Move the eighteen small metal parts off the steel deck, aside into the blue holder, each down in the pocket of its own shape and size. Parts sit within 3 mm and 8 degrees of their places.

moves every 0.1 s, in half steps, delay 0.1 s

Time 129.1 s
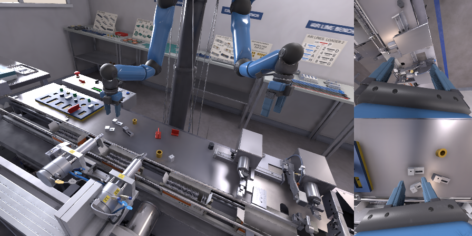C535 R436638436499600500598501478044e477592504 L610588398503598479582510556094e601569480

R591500436499502497500
R591502436499502497500
R588502437498502499500
R588502437498504499500
R590508437
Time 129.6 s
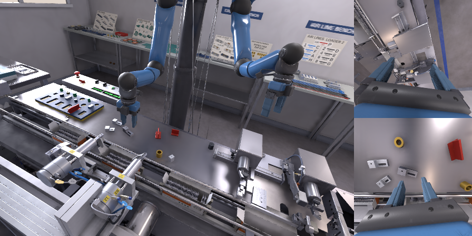C535 R460639419499600500597500476044e481591496 L610588398503598479582510556094e601569480

R590512437501502498500
R587516438
R587520438498502499500
R585524438
R582526440498502499500
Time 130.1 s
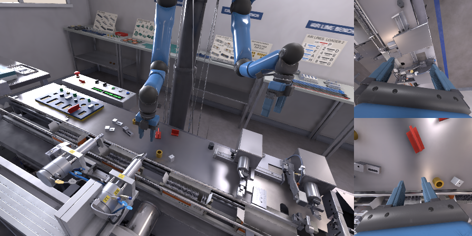C535 R485643402500600500597500474044e486586483 L610588398503598479582510556094e601569480

R567524449
R550518461
R530508476
R512502488
R502500496
